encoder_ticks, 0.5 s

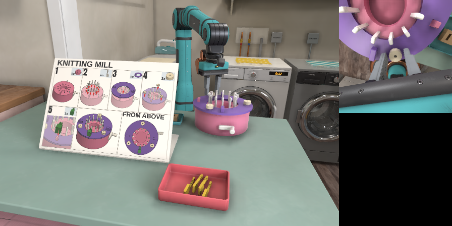R joints -22 -14 114 0 80 169, 474 170 114, 1 0 -100, 55 -84 0, 35. Camera 1497 213 399, -92 -20 -35, -21 98 1
1793,1884,3348,2046,2956,3972,35

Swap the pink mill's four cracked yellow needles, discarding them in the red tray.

1794,1884,3344,2048,2961,3686,35
